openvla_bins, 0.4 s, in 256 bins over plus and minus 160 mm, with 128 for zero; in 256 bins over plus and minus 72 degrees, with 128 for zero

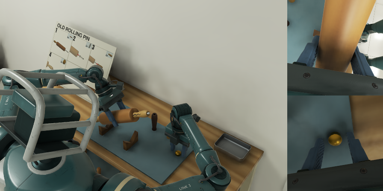R 141 224 1415, 1 78 63, 78 39 -49, 42. L -92 95 1389, 45 86 24, -63 50 -60, 54. Base. Camera 1957, -1 -78 -63

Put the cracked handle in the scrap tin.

134 94 99 129 132 132 98 128 128 128 128 128 128 101 128 128 128
